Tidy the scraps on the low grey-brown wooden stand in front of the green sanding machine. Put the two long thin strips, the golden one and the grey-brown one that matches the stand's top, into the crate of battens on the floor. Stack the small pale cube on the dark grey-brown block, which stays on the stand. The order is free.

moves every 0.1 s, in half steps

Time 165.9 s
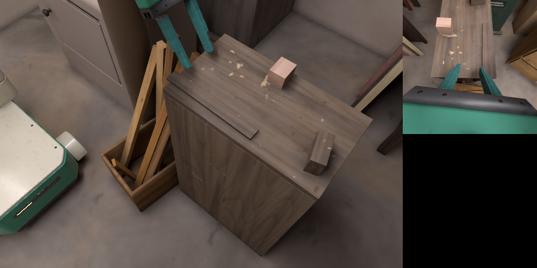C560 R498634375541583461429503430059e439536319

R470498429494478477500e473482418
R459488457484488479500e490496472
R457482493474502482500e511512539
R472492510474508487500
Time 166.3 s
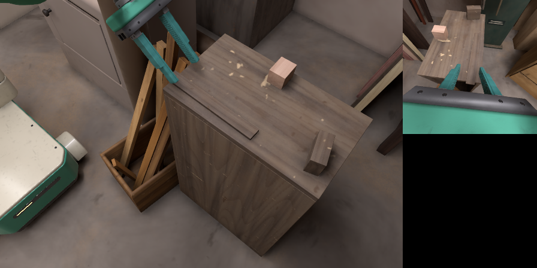C560 R490632366557571458437505423059e437535312

R488508508481510493500
R497512503489508497500
R500506500
hold
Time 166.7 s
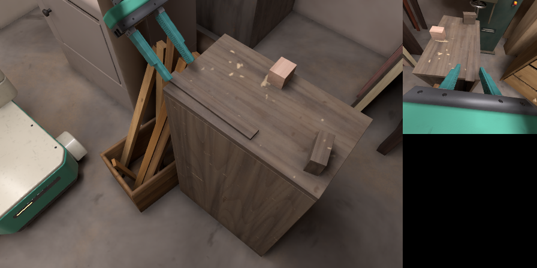C560 R488633367557564448433500426059e439539320

R500502500
hold
hold
R495510497
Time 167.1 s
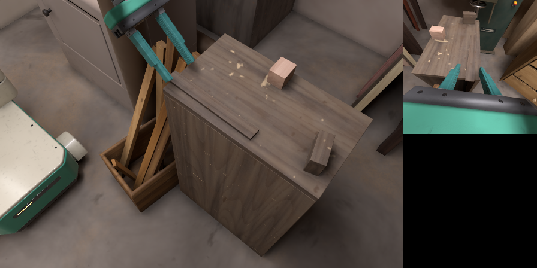C560 R488634367557564448433500426059e439539320

R493520496500498500500
R495524497
R499522498e499506502
R499514498
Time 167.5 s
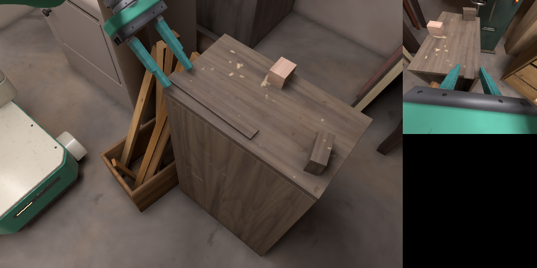C560 R487638366557564449433500425059e438542321

hold
hold
R500500500502500499460
R501500502500500500460
